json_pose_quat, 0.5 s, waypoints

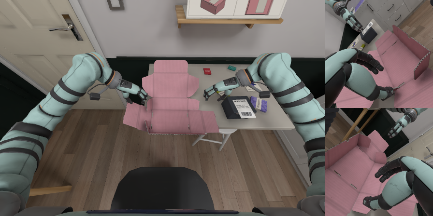R 457 -226 932, 1 11 -99, 7 99 11, 43, tips 13 12 104, 18 67 105, 3 68 105. L 441 113 932, 0 -5 -100, -8 100 -5, 38, tips 13 -15 104, 18 -64 105, 4 -67 105. Base. Head 0 47. Camera 160 0 1313, 54 0 -84, 0 -100 0
{"right": {"position": [0.457, -0.226, 0.932], "rotation": [0.003, 0.036, 0.998, 0.055], "gripper": 0.043, "thumb": [0.013, 0.012, 0.104], "index": [0.018, 0.067, 0.105], "middle": [0.003, 0.068, 0.105]}, "left": {"position": [0.441, 0.113, 0.932], "rotation": [0.001, 0.039, -0.999, 0.023], "gripper": 0.038, "thumb": [0.013, -0.015, 0.104], "index": [0.018, -0.064, 0.105], "middle": [0.004, -0.067, 0.105]}, "base": [0.000, 0.000, 0.000], "head": [0.002, 0.821]}

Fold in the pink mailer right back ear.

{"right": {"position": [0.477, -0.333, 0.902], "rotation": [0.001, 0.015, 0.994, 0.111], "gripper": 0.044, "thumb": [0.012, 0.012, 0.104]}, "left": {"position": [0.458, 0.013, 0.892], "rotation": [-0.002, 0.039, -0.999, 0.025], "gripper": 0.046, "thumb": [0.013, -0.009, 0.104], "index": [0.018, -0.068, 0.105], "middle": [0.004, -0.069, 0.105]}, "head": [0.005, 0.821]}
